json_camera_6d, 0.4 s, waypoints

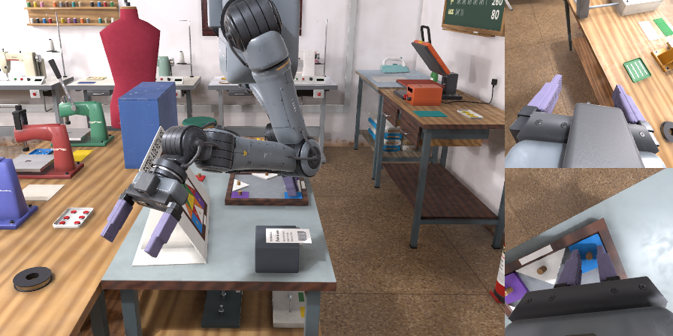R 138 77 1574, 26 93 25, -28 32 -90, 30. L -212 126 806, -40 83 -39, -85 -18 49, 94. Base. Camera 1489, 0 -94 -34
{"right": {"position": [0.138, 0.077, 1.574], "rotation": [0.923, -0.169, -0.345, -0.280, 0.321, -0.905], "gripper": 0.030}, "left": {"position": [-0.212, 0.126, 0.806], "rotation": [-0.336, -0.530, -0.778, -0.855, -0.176, 0.489], "gripper": 0.094}, "base": [0.000, 0.000, 0.000]}

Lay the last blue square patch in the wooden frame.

{"right": {"position": [0.133, 0.048, 1.580], "rotation": [0.923, -0.169, -0.345, -0.280, 0.321, -0.905], "gripper": 0.030}, "left": {"position": [-0.212, 0.127, 0.807], "rotation": [-0.336, -0.530, -0.778, -0.855, -0.176, 0.489], "gripper": 0.094}, "base": [0.000, 0.000, 0.000]}
